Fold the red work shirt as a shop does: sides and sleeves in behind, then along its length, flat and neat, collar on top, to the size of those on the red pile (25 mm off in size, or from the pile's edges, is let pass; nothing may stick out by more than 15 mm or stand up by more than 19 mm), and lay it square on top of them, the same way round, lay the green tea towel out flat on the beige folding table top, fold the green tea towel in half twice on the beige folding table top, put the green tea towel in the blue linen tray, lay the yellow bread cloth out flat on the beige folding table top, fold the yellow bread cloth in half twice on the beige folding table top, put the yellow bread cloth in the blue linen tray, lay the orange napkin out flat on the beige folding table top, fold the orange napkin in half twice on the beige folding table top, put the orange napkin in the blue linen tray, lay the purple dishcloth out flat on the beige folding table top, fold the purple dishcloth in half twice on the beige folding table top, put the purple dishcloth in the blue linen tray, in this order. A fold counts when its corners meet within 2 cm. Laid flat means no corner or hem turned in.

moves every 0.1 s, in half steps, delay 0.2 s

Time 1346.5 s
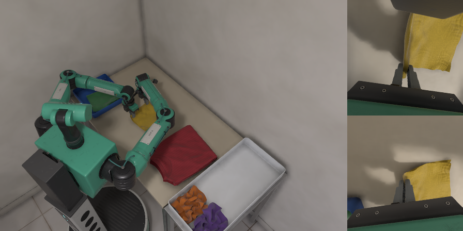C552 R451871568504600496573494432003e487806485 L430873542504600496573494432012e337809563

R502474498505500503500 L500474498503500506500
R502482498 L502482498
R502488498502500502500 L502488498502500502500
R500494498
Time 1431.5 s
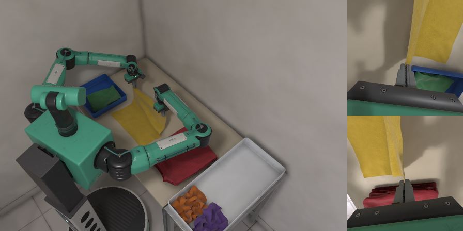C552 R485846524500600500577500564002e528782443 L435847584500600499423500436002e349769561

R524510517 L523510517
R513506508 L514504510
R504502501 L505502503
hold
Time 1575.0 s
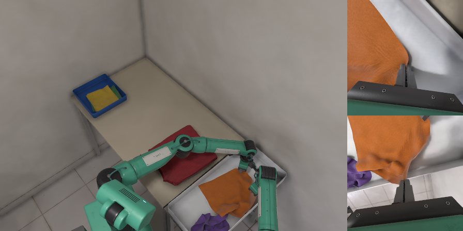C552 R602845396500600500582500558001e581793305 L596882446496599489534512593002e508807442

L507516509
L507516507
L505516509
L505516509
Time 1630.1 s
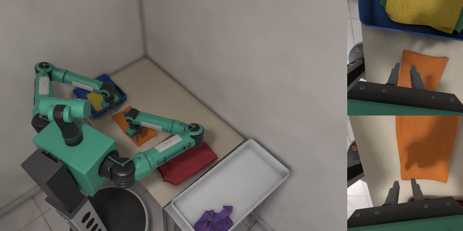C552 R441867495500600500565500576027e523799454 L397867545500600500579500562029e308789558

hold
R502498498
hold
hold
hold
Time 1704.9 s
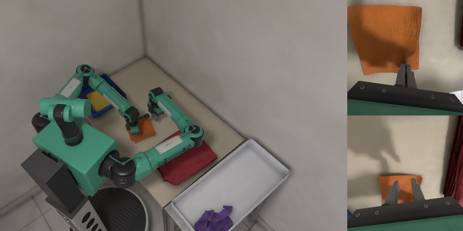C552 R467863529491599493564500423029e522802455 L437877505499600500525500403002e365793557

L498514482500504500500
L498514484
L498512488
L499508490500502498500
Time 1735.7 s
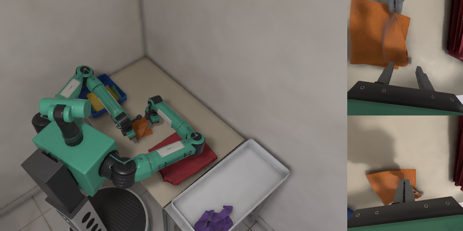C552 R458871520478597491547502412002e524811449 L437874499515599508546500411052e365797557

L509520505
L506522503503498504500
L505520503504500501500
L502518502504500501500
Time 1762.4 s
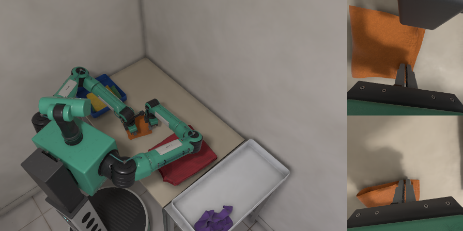C552 R459882523487599494541500409004e521812452 L435880511511599505540500408004e355800559

R500504498
R498502498500500500497
hold
R500498498500500500507
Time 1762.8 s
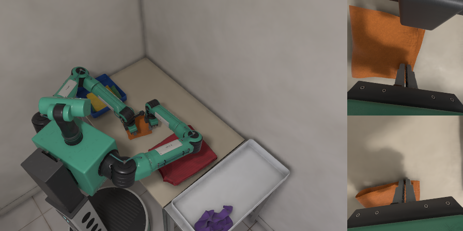C552 R459882523487599494541500409004e521812452 L435880511511599505540500408004e355800559

hold
hold
hold
hold
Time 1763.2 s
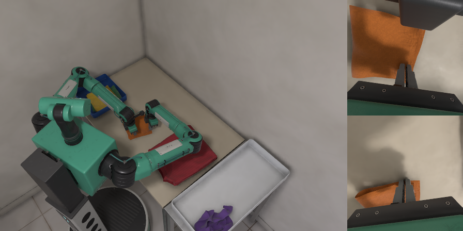C552 R459882523487599494541500409004e521812452 L435880511511599505540500408004e355800559

R498500498
R498502498
L500500498
hold
R498502498 L500502498
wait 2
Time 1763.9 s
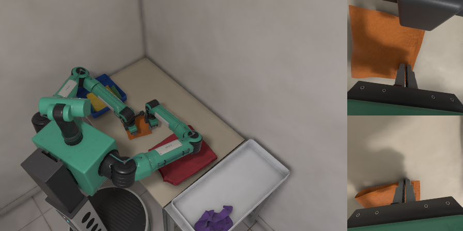C552 R459883523487599494541500409004e521813452 L435880511511599505540500408004e356800559

R500504498 L498500500
hold
R500502498
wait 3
L500500498
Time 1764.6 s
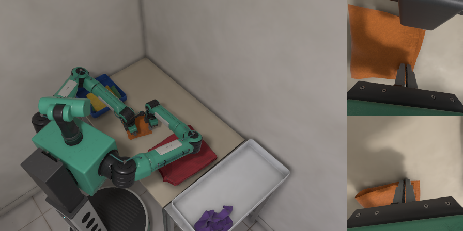C552 R459883523487599494541500409004e520813452 L435880511511599505540500408004e355800559

hold
L500502498
L498502500
L498504500
hold
L498502498500502498500
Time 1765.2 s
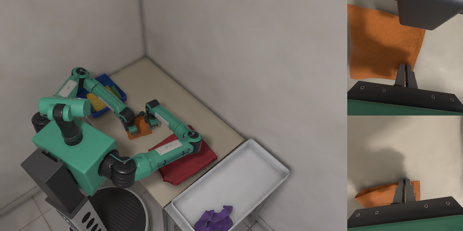C552 R459883523487599494541500409004e520813452 L435881511511599505540500408004e356801559

L496500499
L494500497
L494500497
L494500497
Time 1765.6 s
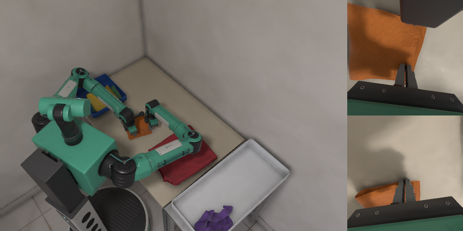C552 R459883523487599494541500409004e520813452 L434882511512599505539500408004e355801559

L494500497
L494500497
L494500497
L494498497
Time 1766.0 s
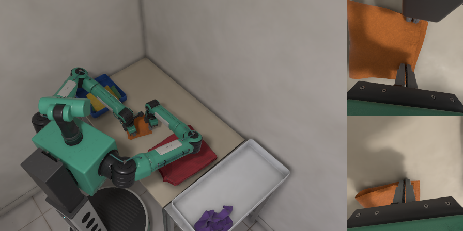C552 R459883523487599494541500409004e520813452 L433882511512599505539500408004e354801559

hold
L496498499
L496500499
hold
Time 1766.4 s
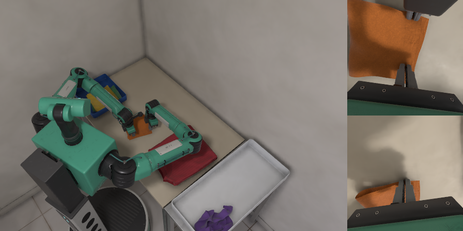C552 R459883523487599494541500409004e520813452 L432882511512599505539500408004e353801559

hold
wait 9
R500498498 L500494498
R502490500 L500488498
R504478499 L498476498500498502500
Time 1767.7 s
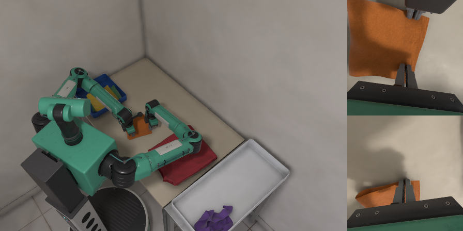C552 R459883523487599494541500409004e520813452 L432882511512599505539500408004e353801559

R504464499502500498512 L494466499500498502512
R506454499505496491500 L490456499499498506500
R510450499506494487521 L484452502495498511518
R514450496508492485500 L481450507494498515500
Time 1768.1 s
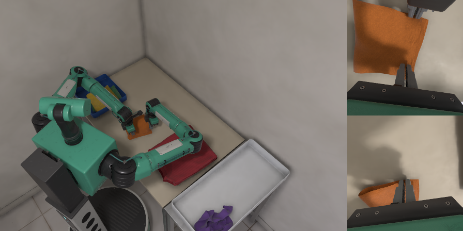C552 R460879523488599495541500409007e521811452 L432878511511599505540500408010e353799560

R518452496508490485505 L477452509494498515506
R522454495505486489500 L473456512495492509500
R525458495501484494505 L469460512499486504504
R527462492500482498500 L468462514500482502500
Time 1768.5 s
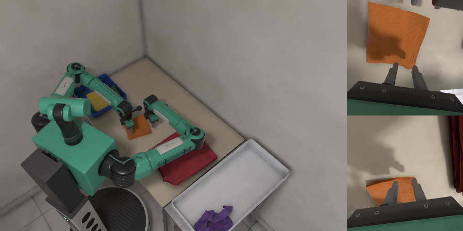C552 R463869523498600500546501411033e523803452 L428868512502600501541500409034e351792561

R529464492500480500503 L466464517500482502504
R529468492500482500500 L468470516500484500500
R525474493500484500500 L472474514500486500500
R518482496500488500500 L479480509500490500500
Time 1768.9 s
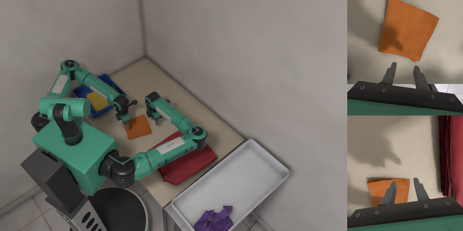C552 R469860522500600500558500419041e527797448 L421859516500600500553501415042e341787562

R512486496 L487486506
L492494501500498500500
R500496498500500500504
hold
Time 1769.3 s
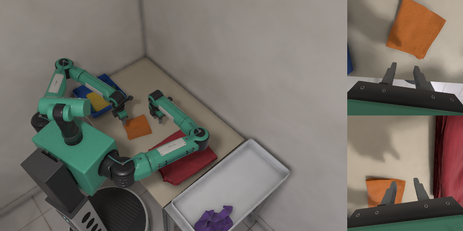C552 R473857521500600500564500423041e528796446 L417856518500600500557500418042e337785562

R498500498500498500497
hold
hold
R500498498
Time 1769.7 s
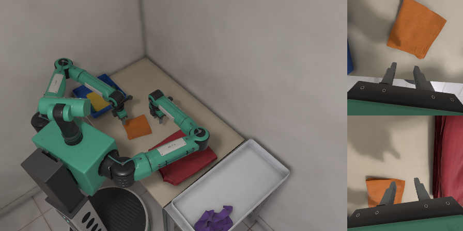C552 R473857521500600500564500423043e528796446 L417856518500600500558500418042e336785562

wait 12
B497497500
B488488500
B478478501
B471472501
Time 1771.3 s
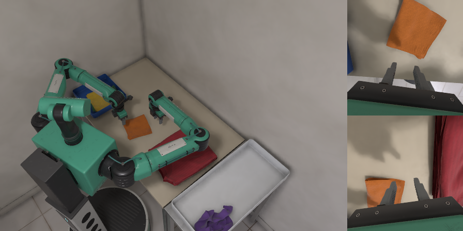C552 R473857520500600500564500424043e528796445 L417856517500600500558500418042e337785561

R503494490 B472473501
B481481501
hold
hold
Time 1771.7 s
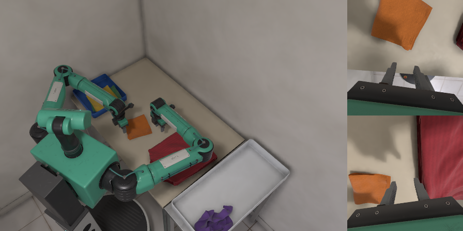C552 R476856504500600501565501424043e531796431 L420855500500600501558501418042e339785547

hold
hold
hold
hold
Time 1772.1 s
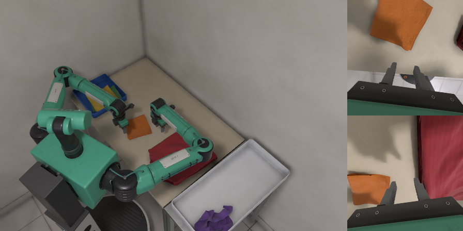C552 R476857505500600500565500424043e532796430 L420856502500600500558500419042e340786545

hold
hold
hold
hold
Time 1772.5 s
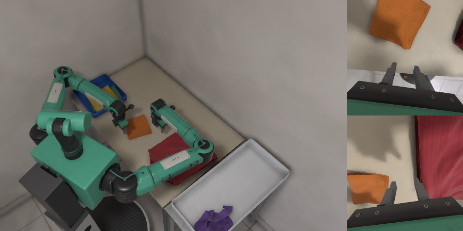C552 R476857504500600500565500424043e532796429 L420856501500600500558500418042e340785545

R501496494500496500500 L502498500500496500500
R503494490500492500500 L507498505500492500500
R506488485500486500500 L512498511500484500500
R507484479500478500500 L518498516500478500500
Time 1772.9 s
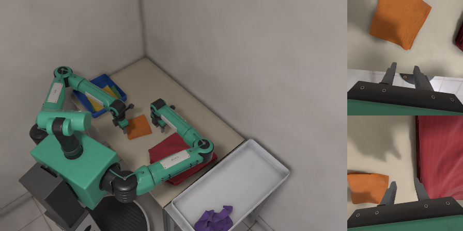C552 R477856503500600500567500426043e532796429 L421856502500600500560500420042e340785545

R510478472500470500500 L523498523500470500500
R512478468500466500500 L528498526500466500500
R514476466500464500500 L530498528500464500500
R514476468500464500500 L530500526502466500500
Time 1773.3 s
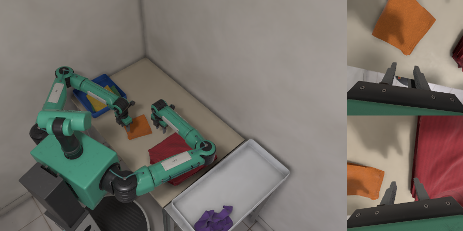C552 R478853499500600500578500438043e534794426 L425856506500600500573500431042e342786545

R514476468500464500500 L530500528502464500500
R512476466500464500500 L530500528500464498500
R513478464500464500500 L528502528500464498500
R513478464500464500500 L528504528500464500500
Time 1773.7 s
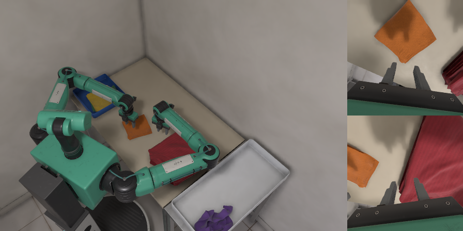C552 R482848492500600500593500463043e538791417 L432856513500600500590500456042e346787544

R513480462500466500500 L528506528500464500500
R513482460500466500500 L530508530502466500500
R512482456500464500500 L530510530502464500500e524502499
R512482456498464500500e511488464 L528510530500464500500
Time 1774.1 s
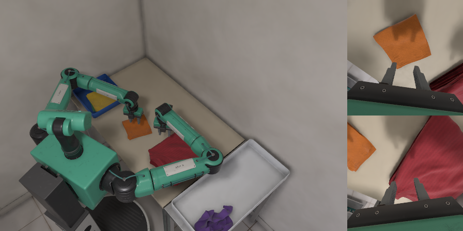C552 R485844485500600501599500485043e540790412 L438857518499600499597500477042e349788544

R512482456498464500500 L529510532500464498500
R513482460500464500500 L526510531500466498500
R512484458500464500500 L526514527502464500500
R512484456500464500500 L526514525502464500500
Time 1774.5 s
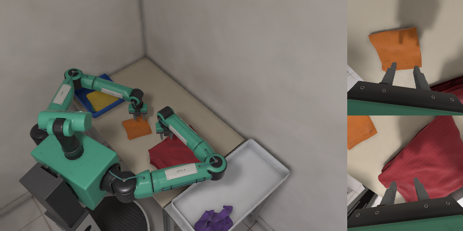C552 R488841475500600500599500515043e544787401 L445860526500600499600500506042e355789543

R514486456500464500500 L525518521500470500500
R514488456500466500500 L521522519500478500500
R512488456498466500500 L516528514500482500500
R512488454498466500500 L511530509502484498500
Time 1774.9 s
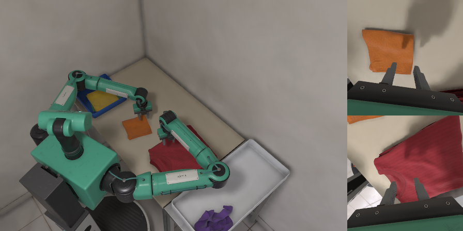C552 R491838467500600501593500538043e545787393 L450863530499600499596501527042e359791543

R510490458500468500500 L509528507502486498500
R507492465500472500500e501492464 L506524503500490500500
R505494475500480498500 L504518501500492500500
R502496486500490498500 L502510502
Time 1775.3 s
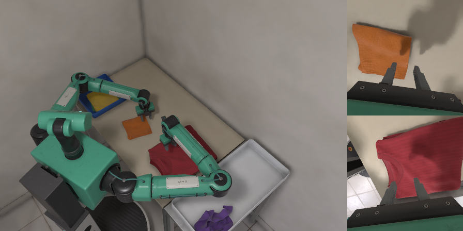C552 R494836458499600500580500560043e546786381 L453870532499600500593501538042e362796542

R499498494500496500500 L498504502
hold
hold
hold
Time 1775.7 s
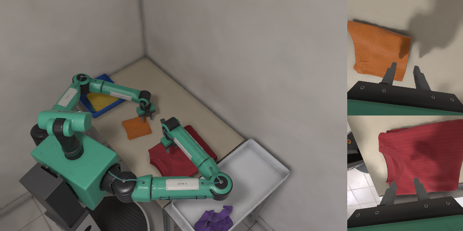C552 R494836456500600500577500564043e546785379 L454872533500600500592500540042e363797541

hold
hold
hold
R496498501
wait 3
L498504498500498500500
L498510498500498500505
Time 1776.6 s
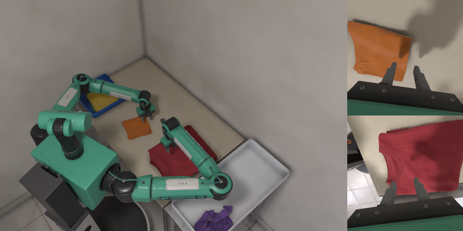C552 R494836456500600500577500564043e546786379 L453872533500600500592500539042e363797542

L496520501498500502500
L496526501499500504500
L496530499499500504500
L496528499499500504500
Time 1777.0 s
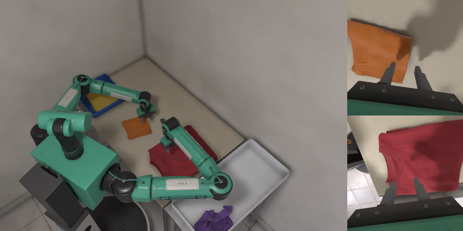C552 R494836456500600500577500564043e546786379 L453875533498600499592502540047e363798541

L496524499
L496514499498500502500
L498506500500500502503
L498500500500500500503
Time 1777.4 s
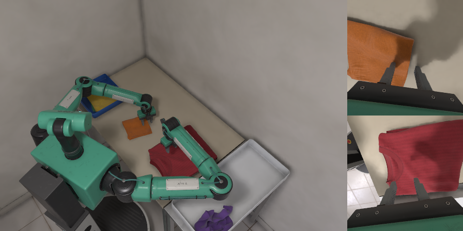C552 R494836456500600500577500564043e546786379 L453881533496600498591505540047e365801540

L498498500500500500494
hold
hold
hold
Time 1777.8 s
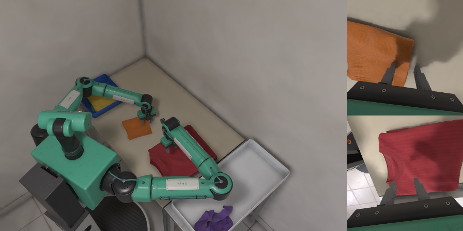C552 R494836456500600500577500564043e546786379 L453882533495600498591506540044e366802540

L498500498
L498506498
L496512499
L496514499
L496514499
L496516499
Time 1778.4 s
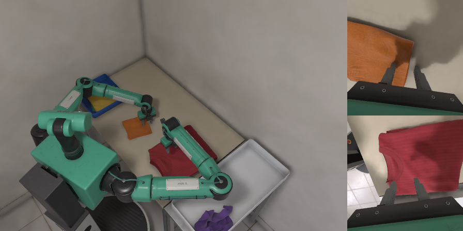C552 R494836456500600500577500564043e546786379 L453883533495600498591506540044e366802540

L496514499
hold
hold
hold
L496512499
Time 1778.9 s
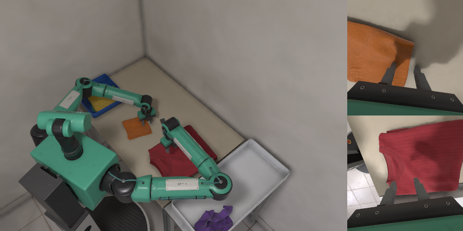C552 R494836456500600500577500564043e546786379 L453883533496600498591505540044e366803540

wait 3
L496512499498500502497
L494510499
L492510497498500502497
L489510495
L489510495498500502496
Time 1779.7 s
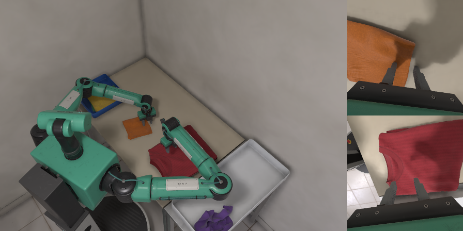C552 R494836456500600500577500564043e546786379 L453883533496600498591505540041e366803540

L489510495499500504500
L489508495499500504496
L487510494
L487510494498500502496
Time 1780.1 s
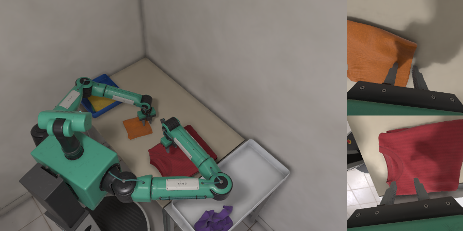C552 R494836456500600500577500564043e546786379 L453883533495600498591505540032e366802540

L487510494497502505500
L487510496497502505496
L487510496499500504500
L487510496499500504496
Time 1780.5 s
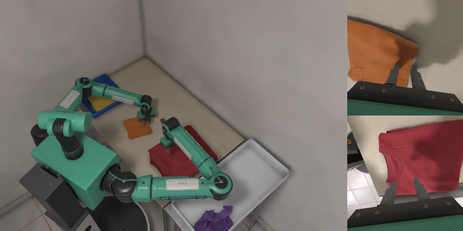C552 R494836456500600500577500564043e546786379 L452883532494600497592506540028e365802540

hold
L487510496499500504495
L487512494
L489510495
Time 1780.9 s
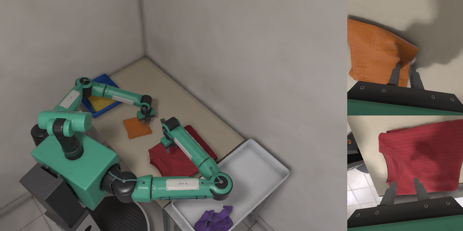C552 R494836456500600500577500564043e546786379 L451883532493600497592507539023e365802540

L489510495
hold
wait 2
L492506497500502500506
L492502497501502496515
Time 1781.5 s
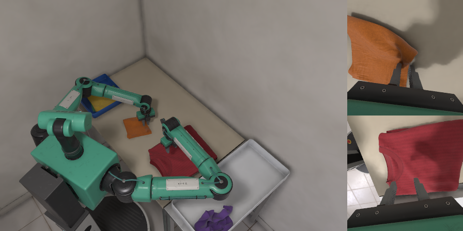C552 R494836456500600500577500564043e546786379 L451883532493600497591508540019e365802540

L494496499503506492500
L496490501503508492511
L494486501501508494500
L494486499499508496500
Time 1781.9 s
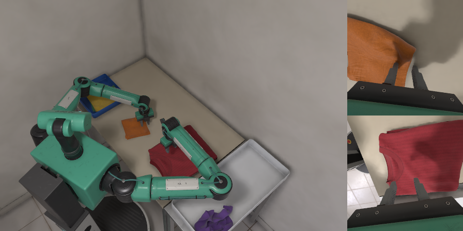C552 R494836456500600500577500564043e546786379 L450882532497600499593504537044e363802541

hold
L496496499500502500500
hold
L498500498
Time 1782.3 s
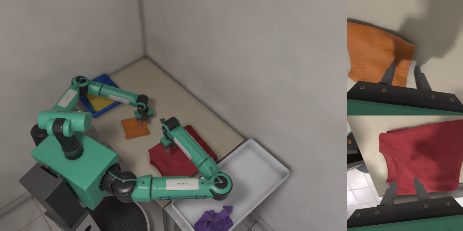C552 R494836456500600500577500564043e546785379 L449881532499600499594502533045e360801542

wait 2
L498508498501500504500
L498516498499500506500
L498512498
hold
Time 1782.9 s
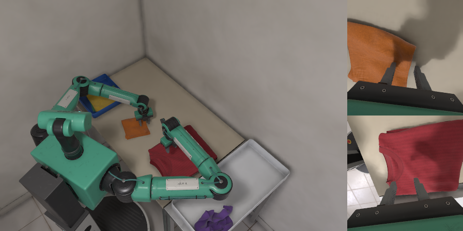C552 R494836456500600500577500564043e546785379 L449882532497600499594503533045e361801541

hold
L498502500
L498504500
L498508498
L498510498
hold
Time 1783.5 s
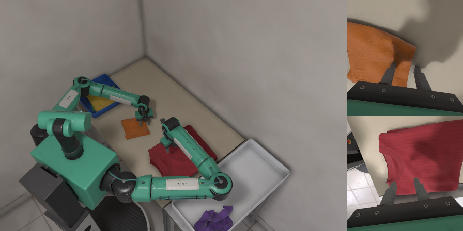C552 R494836456500600500577500564043e546785379 L449883532496600498594504533045e362802541

hold
L498512498
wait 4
L498510498
hold
hold
L496510499500500500497
L496510499500500498500
L494512499500500498495
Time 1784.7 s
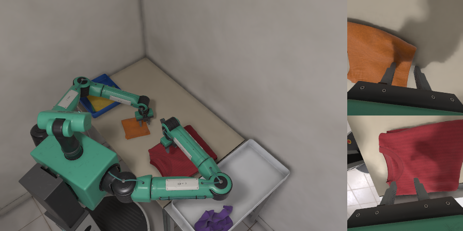C552 R494836456500600500577500564043e546786379 L449883532496600499594504533045e362802541

L494510497
L494510497500500498497
L492512497
L494512497500500498497
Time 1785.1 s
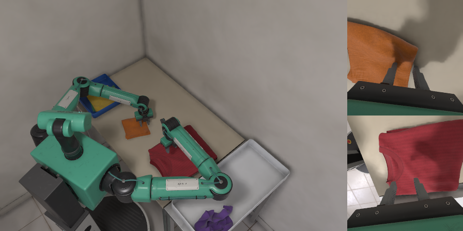C552 R494836456500600500577500564043e546786379 L449883531497600499594504533036e361802541

L492512497500500500500
L492510497500500500497
hold
L492512499500500500496
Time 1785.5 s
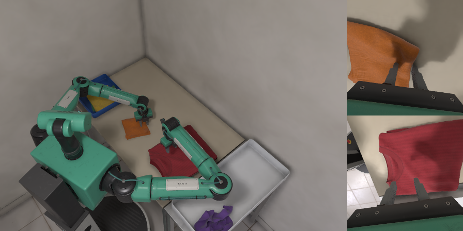C552 R494836456500600500577500564043e546786379 L448883531497600499594503533033e361802541

L492512497
L492512497500500500497
L490512497
L490512497500500500496
